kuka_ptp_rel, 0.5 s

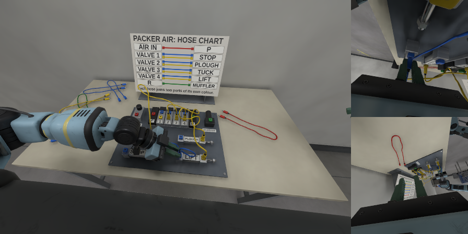R joints 104 85 -71 75 134 -88 -77, 463 -519 252, 26 70 -67, -94 34 0, 25. L joints 97 46 -99 125 82 -31 -17, 367 18 76, 0 -77 -64, 100 -1 0, 12. Torso joints 435. Base. Head 5 50. Camera 174 7 522, 64 6 -76, 9 -100 0

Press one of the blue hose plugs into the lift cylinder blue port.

R: PTP_REL {A1 0.06, A2 -0.04, A3 0.04, A4 -0.05, A5 -0.03, A6 -0.06, A7 0.04}
L: PTP_REL {A1 -0.54, A2 -0.33, A3 -0.04, A4 -0.44, A5 -0.50, A6 0.19, A7 -0.04}
L: GRIP(0.2)
